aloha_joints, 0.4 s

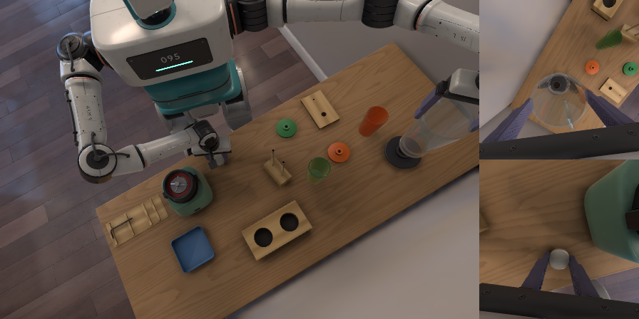R joints 85 2 -120 109 -106 63 120, 279 18 26, 0 0 -100, -15 -99 0, 44. L joints 107 67 -86 47 -99 109 126, 439 644 340, 0 0 -100, -53 -85 0, 118. Torso joints 398. Base. Camera 657 135 1067, -32 -4 -95, 22 97 -11
[1.872, 1.176, -1.499, 0.820, -1.729, 1.904, 2.199, 0.92, 1.479, 0.042, -2.096, 1.895, -1.851, 1.108, 2.099, 0.35, 0.398, 0.000, 0.000, 0.000]

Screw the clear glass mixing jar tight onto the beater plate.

[1.873, 1.221, -1.479, 0.976, -1.700, 1.937, 2.264, 0.84, 1.499, 0.050, -2.075, 1.920, -1.833, 1.122, 2.102, 0.27, 0.398, 0.000, 0.000, 0.001]
